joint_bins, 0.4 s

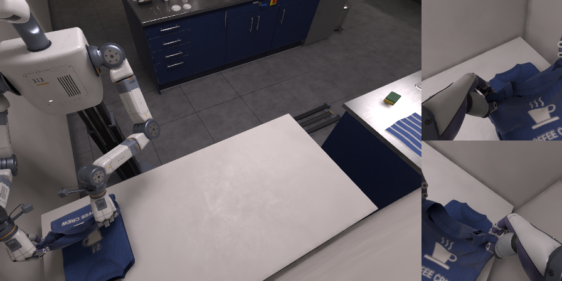R joints 24 22 -12 94 31 -85 10, 579 -232 254, -18 12 -98, 98 14 -16, 5, tips 15 37 124, 21 57 125, 4 56 126, -13 51 122, -27 53 109. L joints 32 8 -46 93 12 -83 62, 550 -26 241, -12 -28 -95, -98 -14 16, 5, tips 16 -38 124, 21 -57 125, 4 -58 125, -13 -54 122, -28 -55 109. Torso joints 930. Base. Camera 988 282 1183, -54 22 -81, 38 92 0

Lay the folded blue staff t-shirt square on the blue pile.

143 122 121 95 127 136 118 0 128 128 128 128 128 128 128 128 128 128 128 128 128 128 128 138 124 127 99 135 139 123 0 128 128 128 128 128 128 128 128 128 128 128 128 128 128 128 128 128 128 128
